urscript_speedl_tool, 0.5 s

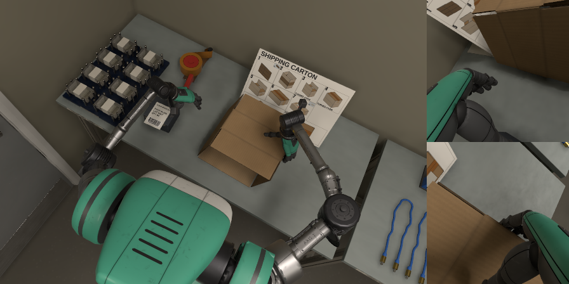R 335 1118 513, -39 89 24, 76 46 -47, 96, tips 15 -12 123, 21 106 124, 4 106 125, -13 107 122, -27 102 103. L -22 1168 676, -3 100 -5, -91 -5 -41, 96, tips 15 13 123, 21 -106 124, 4 -106 125, -12 -107 122, -28 -104 102. Base. Camera 2122, 7 91 42, 100 -8 0

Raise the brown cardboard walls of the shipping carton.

speedl(in_tool([0.000, 0.000, 0.000, 0.00, 0.00, 0.00]), a=5) # right
rq_move(1) # right
set_thumb([0.000, 0.000, 0.000]) # right
set_index([0.000, 0.000, 0.000]) # right
set_middle([0.000, 0.000, 0.000]) # right
set_ring([0.000, 0.000, 0.000]) # right
set_little([0.000, 0.000, 0.000]) # right
speedl(in_tool([-0.003, 0.004, -0.024, 0.09, 0.23, -0.59]), a=5) # left
rq_move(0) # left
set_thumb([0.000, 0.000, 0.000]) # left
set_index([0.000, 0.000, 0.000]) # left
set_middle([0.000, 0.000, 0.000]) # left
set_ring([0.000, 0.000, 0.000]) # left
set_little([0.000, 0.000, 0.000]) # left
set_base([0.000, 0.000, 0.000])
